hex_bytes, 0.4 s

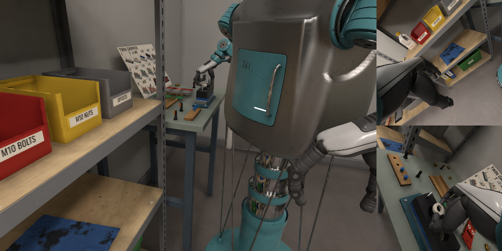R 88 271 1214, 0 100 0, -99 0 -17, 15, tips 17 26 107, 17 66 108, 6 45 64. L 206 208 265, 0 100 0, 97 0 -22, 70, tips 15 -4 124, 21 -89 125, 4 -89 125. Base. Camera 1210, 1 37 93, 100 -3 0

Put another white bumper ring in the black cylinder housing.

8007DF841800800800E43800800800800800800800800800800800800800800800444800800800800800800800800800800800800
